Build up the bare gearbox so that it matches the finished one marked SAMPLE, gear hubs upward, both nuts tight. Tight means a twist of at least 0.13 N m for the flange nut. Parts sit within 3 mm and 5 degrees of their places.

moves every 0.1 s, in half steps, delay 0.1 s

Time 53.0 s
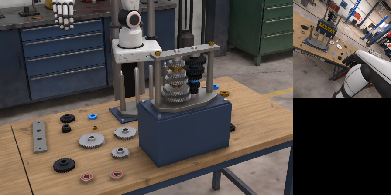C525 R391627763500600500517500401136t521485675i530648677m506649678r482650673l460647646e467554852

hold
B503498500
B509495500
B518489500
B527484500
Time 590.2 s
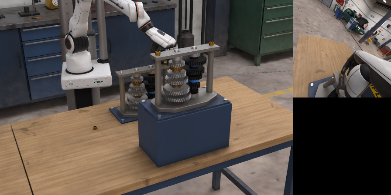C525 R517663689501600500595499470002t524548654i525582657m509561600r486557588l471556580e416585771

Rm500500496r500501496l500500497
Rm500500496r500501496l500501497
hold
Rm500501497r499501497l500501498
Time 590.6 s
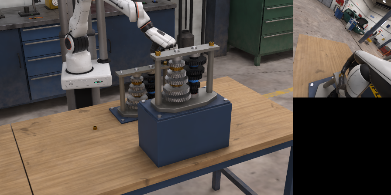C525 R517663689501600500595499470002t524548654i525582657m509561594r486558583l470557575e416585771

R497498503499502501500
R497498503499506501500m500502498r499502498l500501498
R497498503500508500500
R497498503501508501500m500502498r500502499l500501499
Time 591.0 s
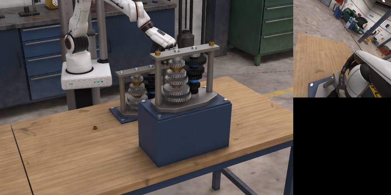C525 R517663689501600500595499468002t524548654i526582657m509562590r486559580l469559573e415584772

R497498503501508501500
R497498503500510500500
R496498502499510501500
R497498500499508501500
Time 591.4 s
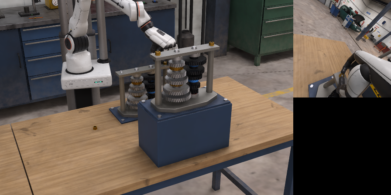C525 R517663689501600501592499461003t523548654i526581657m509564589r486560580l469560572e415584773

R497498500499508501500
R497498500500510500500t504513495i503486492r499501499
R499498501500510500500t504511496i503488493
R497498503499508501500t503507497i501491495
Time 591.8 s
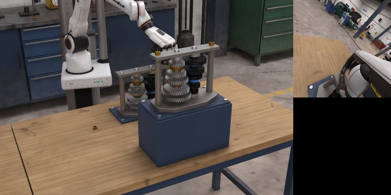C525 R517663689501600500589499455003t523548654i526581657m509564589r486561579l469560572e414583774

R499498504500508503500t503508497i501490495
R499498501501510501500t503507497i501491495
R497498503500510500500t503509496i502490494
R497498503499510501500t504512496i502488494
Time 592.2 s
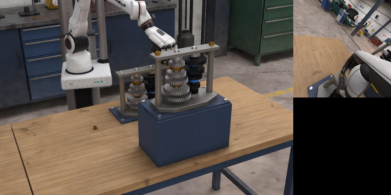C525 R517663689501600501586499449004t523547654i526581657m509564589r485561579l469560572e414583775

R497498503499510501500t504513495i503487493
R497498503500508500500t505515494i503485492
R497498503500508500500t505517493i503484491
R497498503500510500500t505517492i503483490
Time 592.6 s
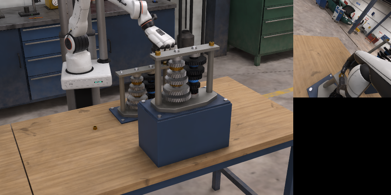C525 R517663689501600500583499444003t522548654i526581657m509564589r485561579l469560572e414583776

R497498503500510500500
R499498504499510501500
R500498506499508501500
R500498506500506500500
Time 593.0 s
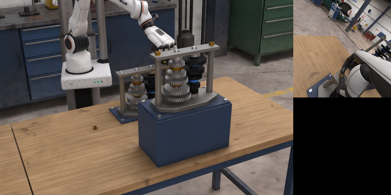C525 R516663689501600500578499438003t522548654i528581657m509564589r485561579l469560572e414582777

hold
R499498504501504501500
Rt506518492
R499498504500504500500
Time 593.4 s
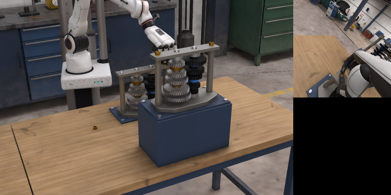C525 R516663689501600500576499435003t522548654i528581657m509564589r485561579l469560572e414582778

R499498504500504500500
hold
Rt507518492
hold
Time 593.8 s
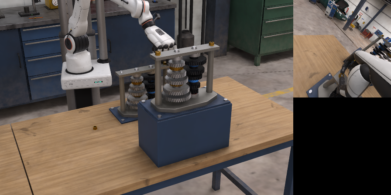C525 R516663689501600500575499434003t522548654i528581657m509564589r485561579l469560572e414582778

hold
R497498503500500500500
Rt508518492
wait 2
Rt505511496i500489494
Rt501502499i500498499
Rt500499500i500501500
Rt501498500i501502500
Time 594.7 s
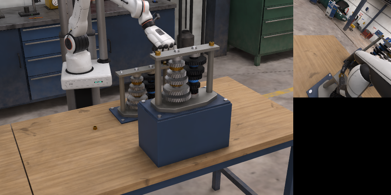C525 R516663689501600500576499435004t522548654i527581657m509564589r485561579l469560572e414582778

R497498500t500498500i500502500
Rt500498500i500502500
Rt501493501i499509499m500499505r500498503l501498503
Rt501492500i497510499m500497510r500499505l500498505
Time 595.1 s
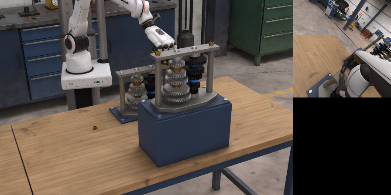C525 R516663689501600500576499434008t522545654i528584657m509564589r485561579l469560572e414582778

Rt502496500m500497511r501496507l501497508
Rt501500500i498502500m499500509r500498508l501499505
Ri499500500m499501506r500499506l500501504
Rm500501504r500501505l500500502
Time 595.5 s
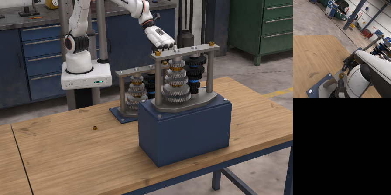C525 R516663689501600500575499434017t524539655i525593656m509561601r486557587l469556580e414582778

Rt501501500r500500503l500500502
Rr500500503
R499496501m500500501l501500502
R499494504
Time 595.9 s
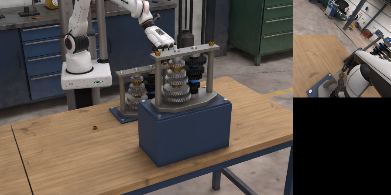C525 R516663689501600500575499434016t524540655i524593656m509562605r486557593l469557582e414582778

R500488506500502500500l501499501
R499482504l500499501
R499474501
R499470501
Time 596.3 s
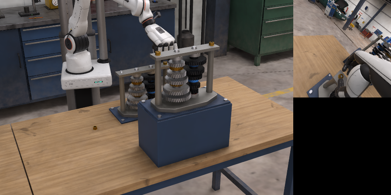C525 R516660689501600500575499434016t524540655i524593656m509562605r486557594l469556584e414582778

R499472501
hold
hold
R497498500
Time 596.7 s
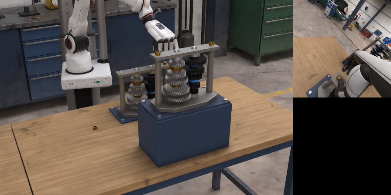C525 R517656689501600500575499434016t524540655i524593656m509562605r486557594l469556584e413582779

hold
hold
R480484490
R457472476
R438470461
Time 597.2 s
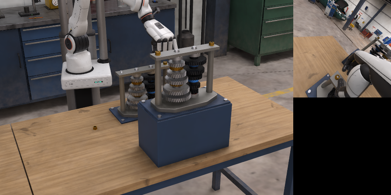C525 R514654687501600500575499434016t524540655i524593656m509562605r486557594l469556584e413582779

R429478456
R425486452
R420490451
R419494450
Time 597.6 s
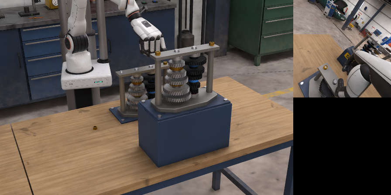C525 R499650677501600500575499434016t524540655i524593656m509562605r486557594l469556584e408580778

R419496450
R420500451
R419500453
R419498453
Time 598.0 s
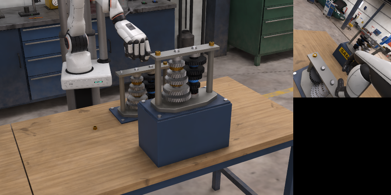C525 R481650666501600500575499434016t524540655i524593656m509562605r486557594l469556584e404580776

R419498453
R420500451
R420504451500502503500
R422510450
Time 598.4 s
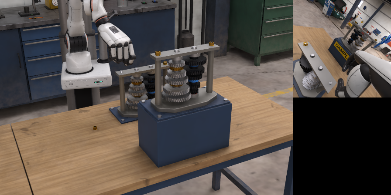C525 R464650655501600500575499434016t524540655i524593656m509562605r486557594l469556584e401581772

R425520452
R430532452
R438544453
R445554457
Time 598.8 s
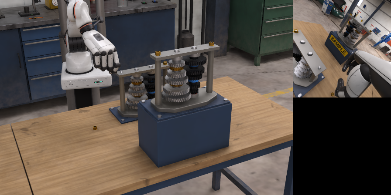C525 R449656644500600500575500433016t524540655i524593656m509562605r486557594l469556584e398584765

R452564460
R460572467
R466580470
R472582475
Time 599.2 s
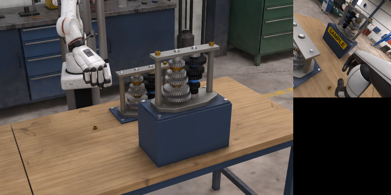C525 R439671635500600501575500433016t524540655i524593656m509562605r486557594l469556584e397588756

R476584482
R484586488
R488588492
R494584498
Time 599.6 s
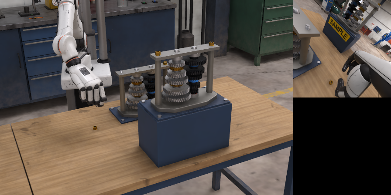C525 R434690631500600501575500433016t524540655i524593656m509562605r486557594l469556584e396593748

R497576500
R500564503
R500554503
R500538503
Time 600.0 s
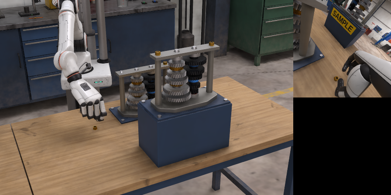C525 R434707631500600501574500433016t524540655i524593656m509562605r486557594l469556584e396597743

R499526501500502500500
R499512501
hold
hold
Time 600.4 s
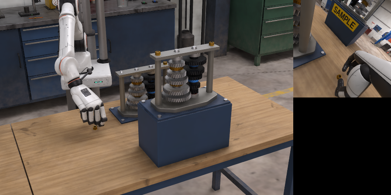C525 R434712631500600501574500433016t524540655i524593656m509562605r486557594l469556584e396599741

hold
hold
hold
R500498500
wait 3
R500502503499500499500
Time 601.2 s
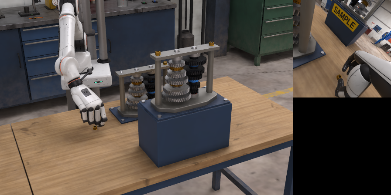C525 R434712631500600501574500433016t524540655i524593656m509562605r486557594l469556584e396599741

R500510500
R500516500
R499520501
R499516501
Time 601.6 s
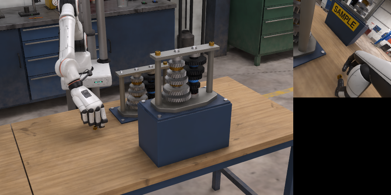C525 R434714630500600500574500433016t524540655i524593656m509562605r486557594l469556584e396600740

R499512501
R499508501
hold
R499500501
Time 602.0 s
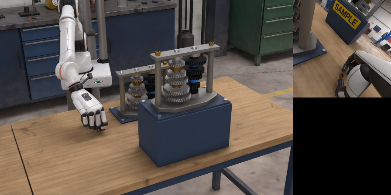C525 R434718631500600500574500433016t524540655i524593656m509562605r486557594l469556584e397601739

R499500501
R499502501
hold
R500502503
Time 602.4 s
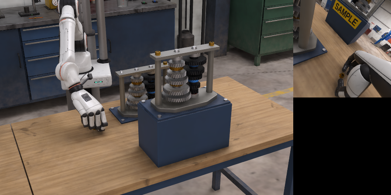C525 R434718630501600500574500433016t524540655i525593656m509562605r486557594l469556584e397602738

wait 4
Ri499500501
hold
hold
Rt500505500i500496501
hold
Ri501495500
Rt500502500i501495500
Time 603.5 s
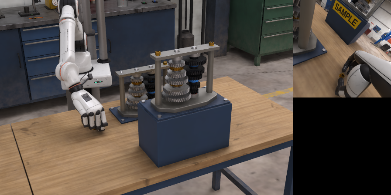C525 R434718630501600500574499432011t524544655i525590657m509562605r486557594l469556584e397602738

R499500501t500502500i501495500
R499500501t500502500i500495501
Rt500503499i500496500
Rt500504499i500495500
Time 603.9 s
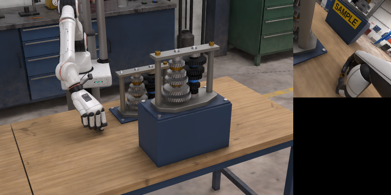C525 R434718630501600500574499433005t525546655i526584656m509562605r486557594l469556584e397602738

Rt500500499i500499500
Rt500501499i500498499m500500498r500500498l501500498
Rt501503498i501497498m500499495r500500496l501501496
Ri501496499r500500496
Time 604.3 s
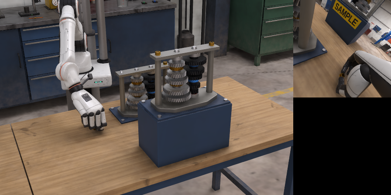C525 R434718630501600500574499433004t524547654i526583656m509562605r486557593l469556584e397602738

Rt500504499m500500495r500500496l501501496
Rm500500495r500500496l500501497
Rm500500496r500501496l500501497
Rm500500496r500501496l500501497
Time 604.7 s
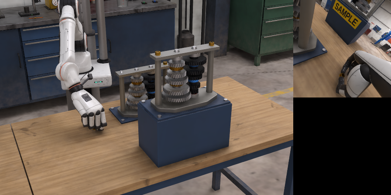C525 R434718630501600500574499433003t524547655i526582656m509561598r486557588l470557579e397602738

hold
Rm500501497r500501497l500500497
hold
R499496501t501504499m500502498r500502498
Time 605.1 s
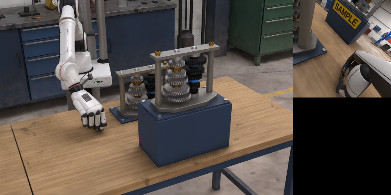C525 R434718630501600500574499433003t524547655i526582656m509562593r486558584l469558575e397602738

R499494501
R499490501
R499484501
R499480501
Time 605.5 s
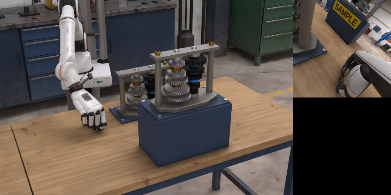C525 R434717630501600500574500433004t525548655i526582657m509564591r486560582l469558574e397601739

R499478501
R500482503
hold
hold
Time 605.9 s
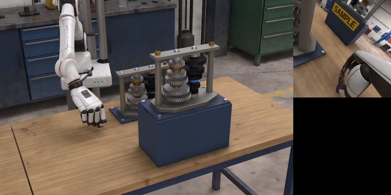C525 R434713631501600500574499433004t525548655i526582657m509564591r486560582l469558574e396600740

hold
hold
R499476501
R499452501
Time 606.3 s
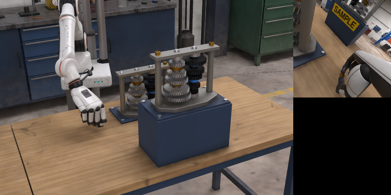C525 R434713631501600500574500433004t525548655i526582657m509564591r486560582l469558574e396600740

R500428503
R500418506
R503410508
R506406511500498500500
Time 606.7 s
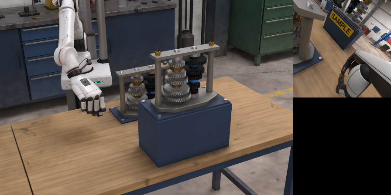C525 R434698631501600499574499433004t525548655i526582657m509564591r486560582l469558574e396595745

R511406515
R514406518500498500500
R517404520501494501500
R520408526501492501500
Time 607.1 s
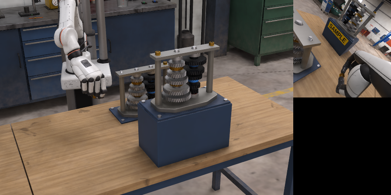C525 R437677634501600499575499434004t525548655i526582657m509564591r486560582l469558574e396590753

R523414531503492500500
R526418537501492499500
R535430545500492500500
R547446555501492501500
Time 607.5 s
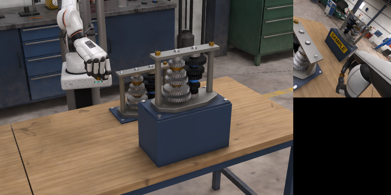C525 R443659641501600498579498438004t525548655i526582657m509564591r486560582l469558574e396586760

R559466563503492500500
R561484564503492500500
R556498563501494501500
R550504558500496500500
